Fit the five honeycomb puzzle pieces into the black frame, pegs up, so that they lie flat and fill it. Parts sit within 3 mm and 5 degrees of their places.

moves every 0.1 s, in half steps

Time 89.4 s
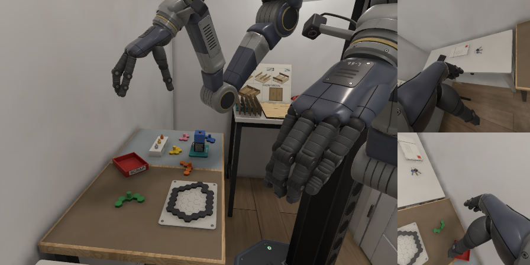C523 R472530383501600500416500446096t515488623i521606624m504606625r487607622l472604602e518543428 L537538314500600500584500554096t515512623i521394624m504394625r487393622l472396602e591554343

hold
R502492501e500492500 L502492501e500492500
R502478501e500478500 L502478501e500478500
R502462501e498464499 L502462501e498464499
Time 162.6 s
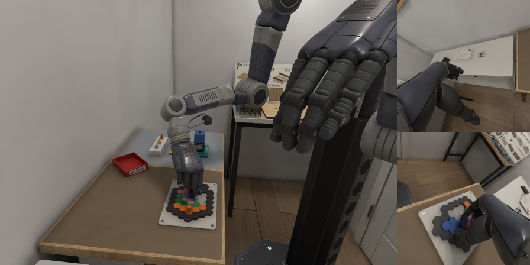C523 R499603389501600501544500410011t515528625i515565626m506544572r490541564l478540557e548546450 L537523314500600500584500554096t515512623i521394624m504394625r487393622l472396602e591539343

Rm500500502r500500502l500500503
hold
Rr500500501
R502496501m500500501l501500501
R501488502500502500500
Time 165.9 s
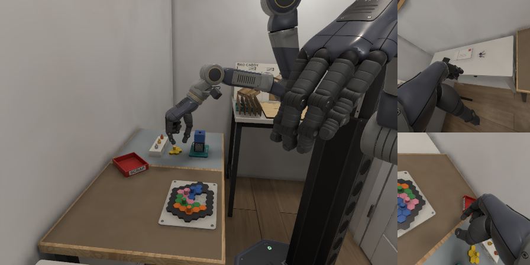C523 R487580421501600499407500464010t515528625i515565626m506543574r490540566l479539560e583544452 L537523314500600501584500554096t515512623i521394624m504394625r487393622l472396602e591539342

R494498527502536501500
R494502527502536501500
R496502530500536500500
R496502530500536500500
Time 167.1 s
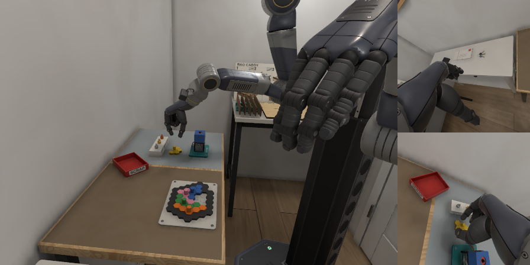C523 R482582440500600499413501549010t515528625i515565626m506543574r490540566l479539560e579545452 L537523314500600500584500554096t515512623i521394624m504394625r487393622l472396602e591539342

R496502530500536500500
R496504530500536500500
R496504528500536500500
R496502528500536500500
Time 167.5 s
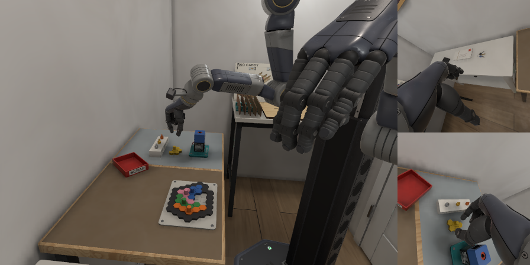C523 R480583446500600499430501572010t515528625i515565626m506543574r490540566l479539560e574546452 L537523314500600500584500554096t515512623i521394624m504394625r487393622l472396602e591539342

R496502530500534500500
R496504530501534498500
R496504528501536498500
R496504528502536501500
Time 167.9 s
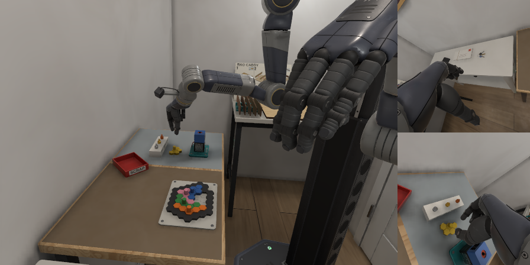C523 R479584453500600499452501588010t515528625i515565626m506543574r490540566l479539560e567547453 L537523314500600500584500554096t515512623i521394624m504394625r487393622l472396602e591539342

R495508524502532501500
R497514518500526500500
R499524512500520500500
R500532506500516500500
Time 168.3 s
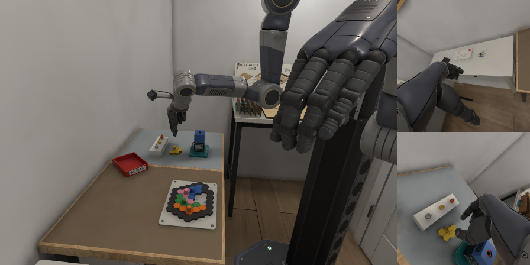C523 R478588456500600499468500595010t515528625i515565626m506543574r490540566l479539560e562547454 L537523314500600500584500554096t515512623i521394624m504394625r487393622l472396602e591539342

R502538501500512500500
R502538501500510500500
R502534501500508500500
R502526501500506500500
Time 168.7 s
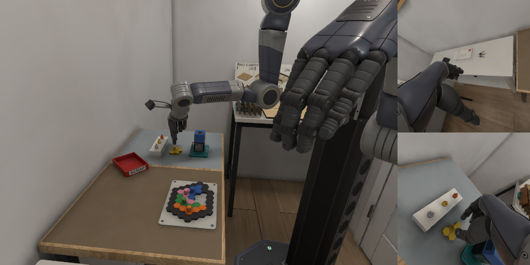C523 R478597456500600500477500597010t515528625i515565626m506543574r490540566l479539560e560547454 L537523314500600500584500554096t515512623i521394624m504394625r487393622l472396602e591539342

R502516501500504500500
hold
hold
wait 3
R502500499
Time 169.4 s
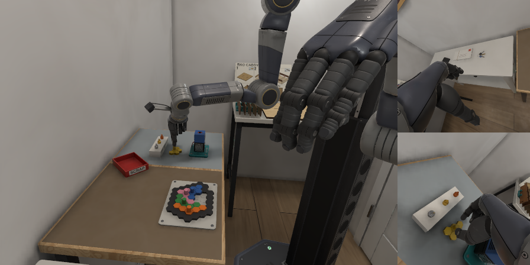C523 R478598456500600500478500598010t515528625i515565626m506543574r490540566l479539560e559547454 L537523314500600500584500554096t515512623i521394624m504394625r487393622l472396602e591539342

hold
hold
R502498501
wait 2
R502506499
R503514497
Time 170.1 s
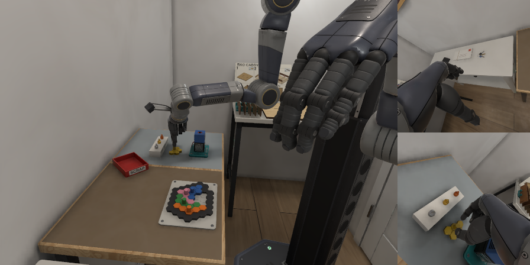C523 R478599456500600500478500598010t515528625i515565626m506543574r490540566l479539560e559547454 L537523314500600500584500554096t515512623i521394624m504394625r487393622l472396602e591539342

R502518499
R502516501
R502514501
R502510501
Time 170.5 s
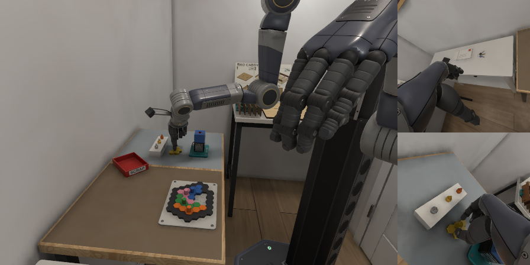C523 R478602456500600500478500598010t515528625i515565626m506543574r490540566l479539560e559547454 L537523314500600500584500554096t515512623i521394624m504394625r487393622l472396602e591539342

hold
hold
hold
Rt499506500i500495500
hold
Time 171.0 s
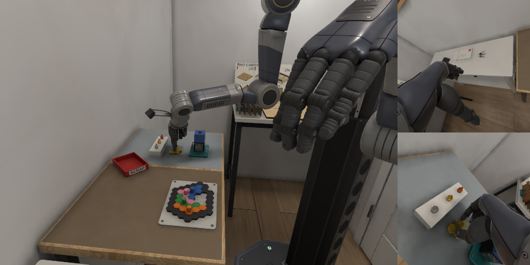C523 R478603456500600500478500598007t515531625i515563626m506543574r490540566l479539560e559547454 L537523314500600500584500554096t515512623i521394624m504394625r487393622l472396602e591539342

R502500501t500506500i501494500
Rt500506500i500494500
Rt500505500i500494500
Rt500503499i500497499
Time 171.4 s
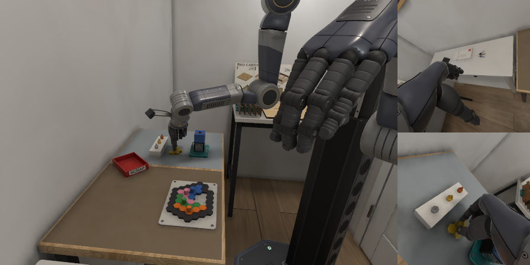C523 R478603456500600500478500598001t515535625i516559626m506543574r490540566l479539560e559547454 L537523314500600500584500554096t515512623i521394624m504394625r487393622l472396602e591539342

Rt501508497i501492497m500500498r500500498l500500499
Rt501513495i502487495m500500497r500500497l500500497
Rt502515494i503486494
Rt502515495i503485494m500500497r500500497
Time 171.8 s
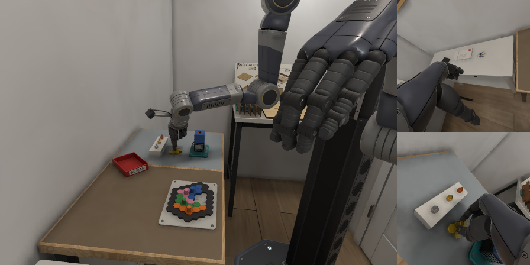C523 R478604456500600500478500598000t515536624i516558626m506544572r490540564l479540557e559547454 L537523314500600500584500554096t515512623i521394624m504394625r487393622l472396602e591539342

Rm500500497r500500497l501501498
Rm500500497l501501498
Rm500500497r500500497l501501498
Rm500500497l500500498
Rm500500497r500501497l500500498
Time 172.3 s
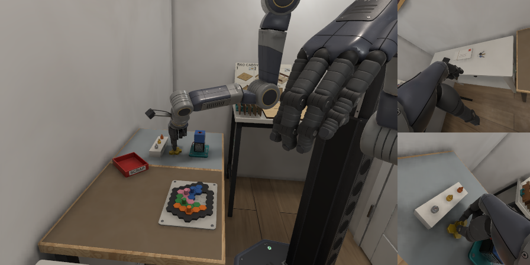C523 R478604456500600500478500598000t515536624i517557625m506544567r490540560l479541554e559547454 L537523314500600500584500554096t515512623i521394624m504394625r487393622l472396602e591539342

hold
Rm500500497r500501497l500501498
hold
hold
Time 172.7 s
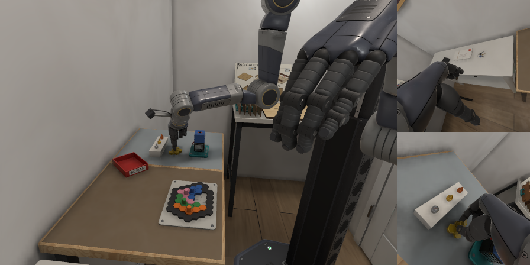C523 R478604456500600500478500598000t515536624i517557625m506544564r490541557l478541552e559547454 L537523314500600500584500554096t515512623i521394624m504394625r487393622l472396602e591539342

R501492502m500501498r500501499l500501499
R501484502500498500500
R502476501500496500500
R502470501500492500500r499502499
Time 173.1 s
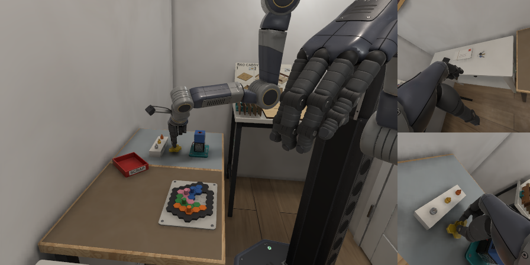C523 R478601456500600500476500597000t515536624i517557625m506545562r490542556l478542551e560547454 L537523314500600500584500554096t515512623i521394624m504394625r487393622l472396602e591539342

R502460501500488500500
R502450499500484500500
R502442494500478500500
R503442490500472500500
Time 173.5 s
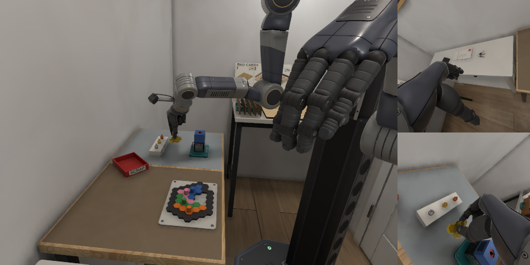C523 R478588455500600499462501592000t515536624i517557625m506545562r489543556l478542551e563547454 L537523314500600500584500554096t515512623i521394624m504394625r487393622l472396602e591539342

R506454485500468500500
R507468481500466500500
R509482476499464502500
R512494472499464502500
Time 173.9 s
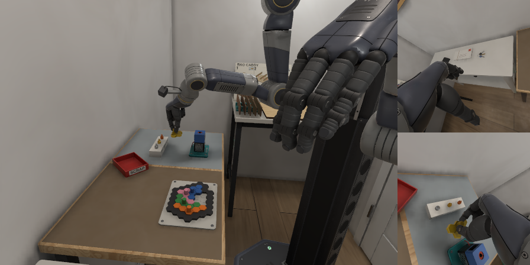C523 R480582450500600499439500579000t515536624i517557625m506545562r489543556l478542551e569547453 L537523314500600500584500554096t515512623i521394624m504394625r487393622l472396602e591539342

R512498472500464500500
R510496472500464500500
R508496473499464502500
R510496474500464500500e530492490
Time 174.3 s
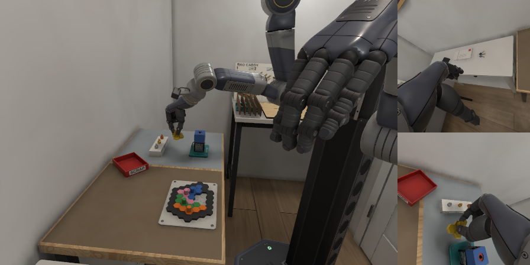C523 R482582444500600500419500559000t515536624i517557625m506545562r489543556l478542551e577546452 L537523314500600500584500554096t515512623i521394624m504394625r487393622l472396602e591539342

R511496474500464500500e527492491
R510494474499464502500e524494496
R510496472500464500500e521496498
R510496474498464499500t503515495
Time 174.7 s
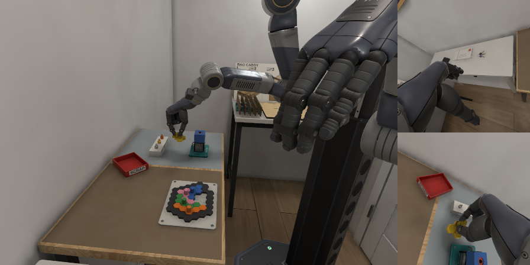C523 R484581437500600500406500534000t515536624i517557625m506545562r489543556l478542551e582544451 L537523314500600501584500554096t515512623i521394624m504394625r487393622l472396602e591539342

R510496474498464499500
R511494474500464500500
R511494474499464502500
R510496472499466502500
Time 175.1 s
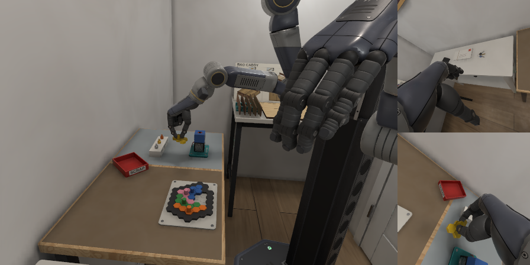C523 R486580431500600500400500507000t516536624i517557625m506545562r489543556l478542551e586543451 L537523314500600500584500554096t515512623i521394624m504394625r487393622l472396602e591539342

R510496472500466500500
R510496474500464500500
R510498474498464499500
R512500472498464499500
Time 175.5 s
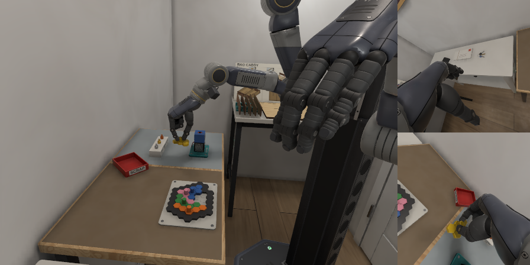C523 R488580425500600500402500479000t516536624i517557625m506545562r489543556l478542551e587543452 L537523314500600501584500554096t515512623i521394624m504394625r487393622l472396602e591539342

R514504473500464500500
R514506473500464500500
R513508475500464500500
R513508475499464502500
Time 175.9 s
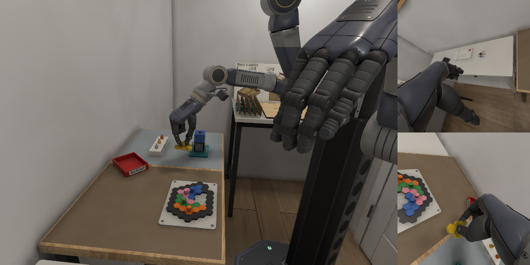C523 R491581419500600500412500453000t516536624i517557625m506545562r489543556l478542551e586543453 L537523314500600501584500554096t515512623i521394624m504394625r487393622l472396602e591539342

R514508473499464502500
R514508473500464500500
R514508473500464500500
R513508475500464500500
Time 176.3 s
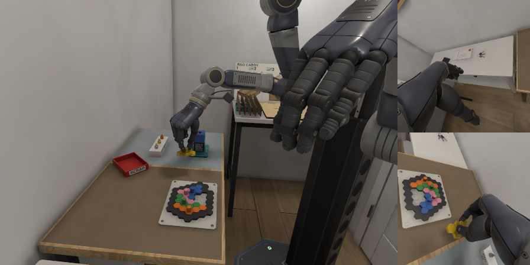C523 R494583413499600500428500430000t516536624i517557625m506545562r489543556l478542551e584544454 L537523314500600500584500554096t515512623i521394624m504394625r487393622l472396602e591539342

R516508473498464499500
R516508473498464499500
R514508473500464500500
R514508473500464500500
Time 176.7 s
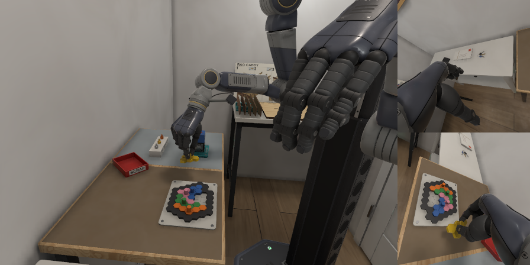C523 R496585408500600500448500415000t516536624i517557625m506545562r489543556l478542551e580545455 L537523314500600500584500554096t515512623i521394624m504394625r487393622l472396602e591539342

R514508473500464500500
R514508471500464500500
R514508471500464500500
R516508473500464500500
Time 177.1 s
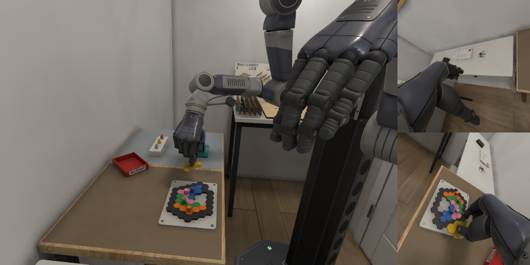C523 R499587400499600500477500403000t516536624i517557625m506545562r489543556l478542551e574546454 L537523314500600500584500554096t515512623i521394624m504394625r487393622l472396602e591539342

R514508473500464500500
R514508473500464500500
R514508473500466500500
R514508473498466499500
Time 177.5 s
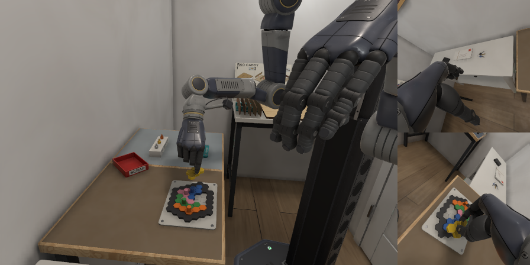C523 R502590394499600500504500400000t516536624i517557625m506545562r489543556l478542551e567547454 L537523314500600500584500554096t515512623i521394624m504394625r487393622l472396602e591539342

R513508475500464500500
R516508473500464500500
R516508473500464500500
R513508475500464500500
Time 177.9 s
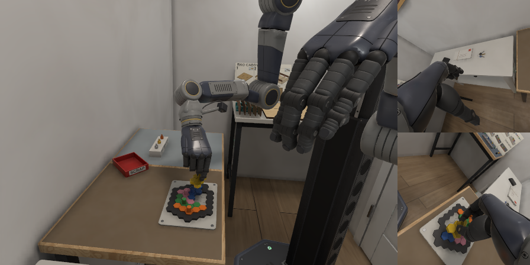C523 R505592388499600500532501405000t516536624i517557625m506545562r489543556l478542551e559547452 L537523314500600500584500554096t515512623i521394624m504394625r487393622l472396602e591539342

R514508473500464500500
R514508473500466500500
R512506479500472500500
R508504488498480499500
